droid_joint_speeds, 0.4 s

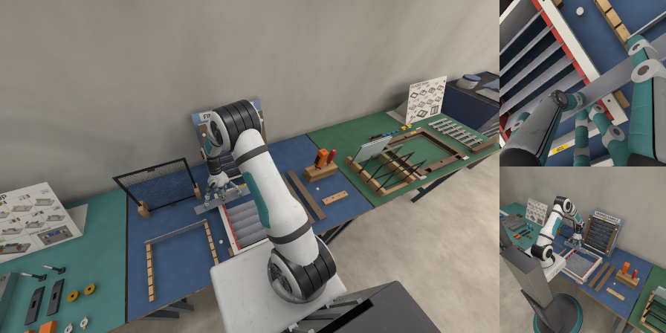R joints -9 48 98 5 58 6, 504 87 111, -40 1 -92, 92 -1 -40, 0, tips 0 -7 146, 90 -29 145, 4 5 150, -7 6 146, -89 -29 145. Torso joints 830. Base. Camera 14 157 922, 59 -26 -77, -40 -92 0

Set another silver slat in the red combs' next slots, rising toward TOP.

[0.33, 0.21, -0.32, -0.18, 0.27, -0.20, 0.93, 0.000, 0.000, 0.000, 0.000, 0.000, 0.000, 0.000, 0.000, 0.000, 0.000, 0.000, 0.000, 0.000, 0.000, 0.000, 0.000, 0.000, 0.000, 0.000]
